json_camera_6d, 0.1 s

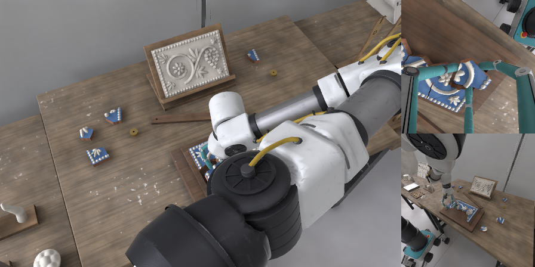R 58 112 1021, -1 55 84, -89 38 -26, 43, tips 0 -25 199, 25 15 199, -25 16 199. Base. Camera 997, 0 -55 -84
{"arm": {"position": [0.058, 0.112, 1.021], "rotation": [0.462, 0.744, -0.483, -0.887, 0.383, -0.259], "gripper": 0.043, "thumb": [0.000, -0.025, 0.199], "index": [0.025, 0.015, 0.199], "middle": [-0.025, 0.016, 0.199]}, "base": [0.000, 0.000, 0.000]}

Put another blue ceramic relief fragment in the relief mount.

{"arm": {"position": [0.061, 0.112, 1.024], "rotation": [0.462, 0.743, -0.483, -0.887, 0.383, -0.259], "gripper": 0.028, "thumb": [0.000, -0.012, 0.195], "index": [0.002, 0.003, 0.192], "middle": [-0.002, 0.005, 0.192]}, "base": [0.000, 0.000, 0.000]}
